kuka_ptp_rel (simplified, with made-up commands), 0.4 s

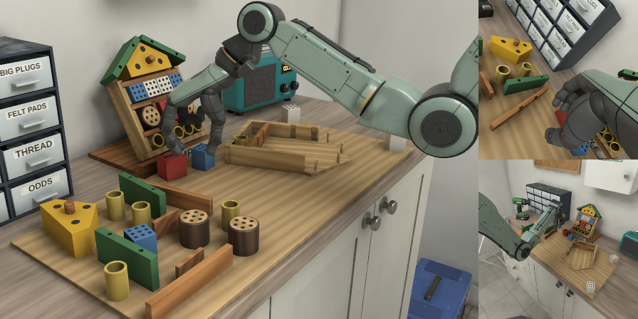R joints -12 19 98 11 -82 -17, 653 185 106, 0 0 -100, 85 52 0, 43, tips 19 25 148, 31 88 150, 8 87 150, -14 48 79. Torso joints 780. Base. Camera 4 805 469, 60 -69 -40, -76 -65 0

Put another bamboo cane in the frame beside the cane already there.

PTP_REL {A1 -8.98, A2 1.71, A3 -2.73, A4 -2.67, A5 1.80, A6 4.03}
GRIP(43.6)
